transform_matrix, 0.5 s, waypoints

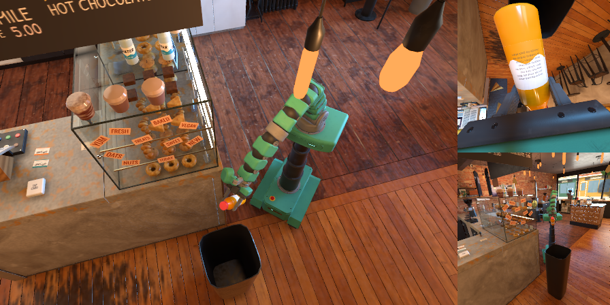R 754 -128 1219, 68 -15 -72, 20 98 -1, 55. Camera 1187 148 2467, -46 -28 -84, -50 86 -2
matrix: -0.707 0.203 0.678 0.754 0.141 0.979 -0.146 -0.128 -0.693 -0.008 -0.721 1.219; gripper: 0.055

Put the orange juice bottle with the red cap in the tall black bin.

matrix: -0.811 0.105 0.575 0.870 0.085 0.994 -0.062 -0.085 -0.579 -0.001 -0.816 1.066; gripper: 0.045
